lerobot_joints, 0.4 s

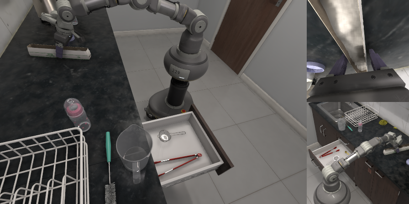R joints 51 66 19 39 -30 54 29, 551 -569 316, 19 -38 -91, 89 45 0, 67. Torso joints 30. Camera 977 167 759, -61 -25 -76, -45 89 8
{"j1.pos": 51.4, "j2.pos": 66.0, "j3.pos": 19.2, "j4.pos": 39.0, "j5.pos": -30.3, "j6.pos": 54.5, "j7.pos": 29.4, "grip.pos": 71, "t1.pos": 30.1}

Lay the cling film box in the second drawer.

{"j1.pos": 51.3, "j2.pos": 66.9, "j3.pos": 19.1, "j4.pos": 37.8, "j5.pos": -30.2, "j6.pos": 54.7, "j7.pos": 29.1, "grip.pos": 74, "t1.pos": 30.1}
